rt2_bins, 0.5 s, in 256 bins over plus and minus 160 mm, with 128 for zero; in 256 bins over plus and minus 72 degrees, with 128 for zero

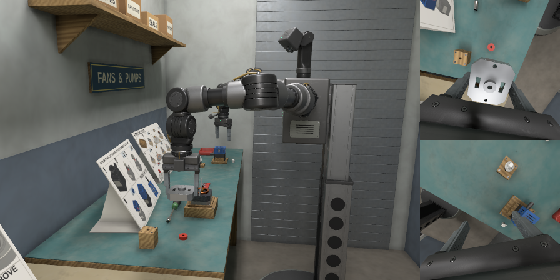R 483 -391 986, 0 0 -100, 78 -62 1, 94. L 440 610 991, 1 1 -100, -100 -9 -1, 80. Base. Camera 144 1563 1344, 21 -96 -19, -98 -21 0

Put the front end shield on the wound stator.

0 128 128 128 128 128 128 38 130 11 129 128 128 128 93 128 128 128
